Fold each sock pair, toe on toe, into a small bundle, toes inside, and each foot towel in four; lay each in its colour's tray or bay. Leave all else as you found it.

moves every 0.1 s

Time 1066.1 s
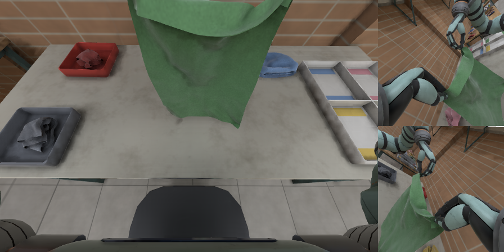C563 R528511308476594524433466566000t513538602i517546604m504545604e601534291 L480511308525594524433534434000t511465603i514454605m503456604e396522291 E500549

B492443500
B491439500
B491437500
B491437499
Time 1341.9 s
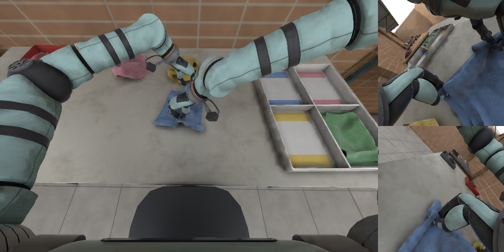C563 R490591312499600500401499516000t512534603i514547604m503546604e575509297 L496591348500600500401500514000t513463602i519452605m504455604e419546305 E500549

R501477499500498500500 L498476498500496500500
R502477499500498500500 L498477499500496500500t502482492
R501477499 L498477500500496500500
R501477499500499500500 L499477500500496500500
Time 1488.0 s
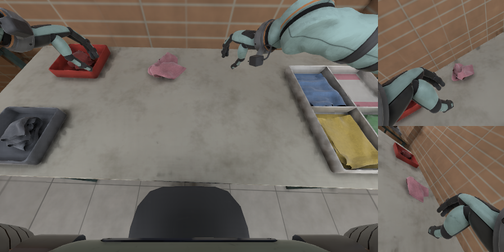C562 R531564349487597523453474584035t512515605i518563606m503563606e611532281 L430554335534594508499508400035t512485604i518437605m503436605e367519250 E500549

hold
hold
hold
hold
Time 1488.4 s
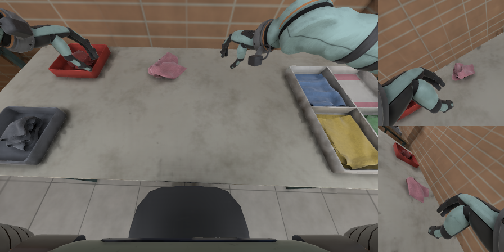C562 R531564349487597522452474584035t512515605i518563606m503563606e612532281 L430554335535594507499508400035t512485604i518437605m503436605e368519249 E500549

hold
hold
B500501500
B500508500
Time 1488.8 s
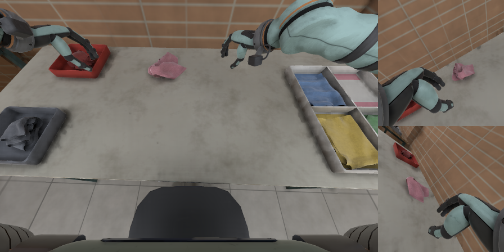C562 R531564349487597523452474584035t512515605i518563606m503563606e611532281 L430554335534594507499508400035t512485604i518437605m503436605e368519250 E500549

B500522500
B500536500
B500546500
B500552500
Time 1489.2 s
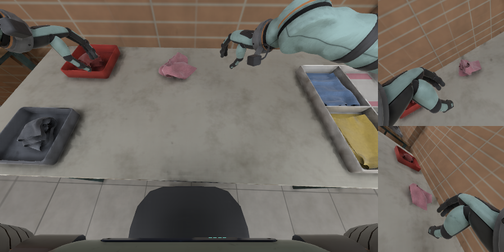C562 R530564349487597523452474584035t512515605i518563606m503563606e614532282 L429554335534594507499508400035t512485604i518437605m503436605e370519249 E500549

B500550500
B500541500
B500527500
B500512500
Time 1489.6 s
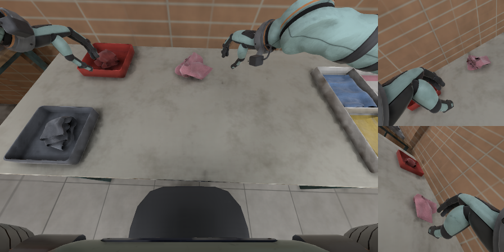C562 R532563349488597523452474584035t512515605i518563606m503563606e614532281 L431555335535593507499508400035t512485604i518437605m503436605e371519250 E500549

hold
hold
hold
hold
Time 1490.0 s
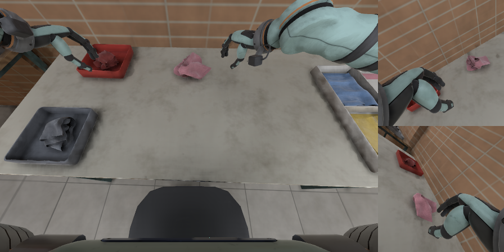C562 R531564349487597522452474584035t512515605i518563606m503563606e611532281 L430554335534594507499508400035t512485604i518437605m503436605e367519250 E500549

R495509506502498501500t500501500 L497499499
R496520513503496502500i500499500m500499500
R498523515503496502500
R498522515504496502500t500501500
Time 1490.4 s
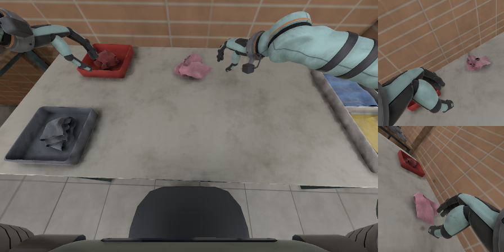C562 R529572355484595525449470580033t512516605i518562606m503562606e610538283 L430554335535594507499508400035t512485604i518437605m503436605e368519250 E500549

R496522514504496502500
R495522513504496502500t500501500i500498500m500499500
R495522513504496502500t500501500i500499500
R495521514504496502500
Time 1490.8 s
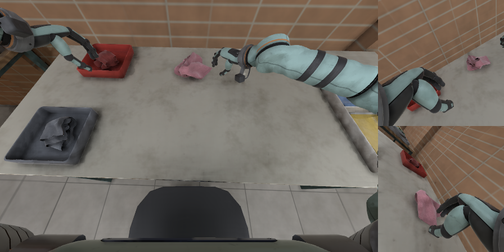C562 R527582361480594529445465576031t513517605i518561606m503561606e608547285 L430554335535594508499508400035t512485604i518437605m503436605e368519250 E500549

R494519515503497503500
R493518515503498502500
R492517514503498502500
R492517513502498502500
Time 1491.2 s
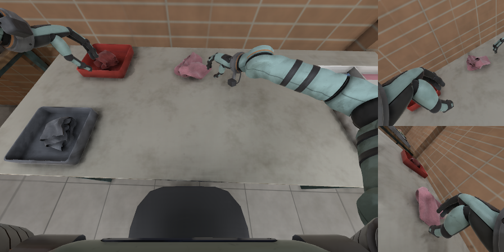C562 R523591369475591532443460571031t513517605i518561606m503561606e603553288 L430554335534594507499508400035t512485604i518437605m503436605e368519249 E500549

R494517514503498502500
R495516514503498502500
R494516514503498502500
R493515512502498502500
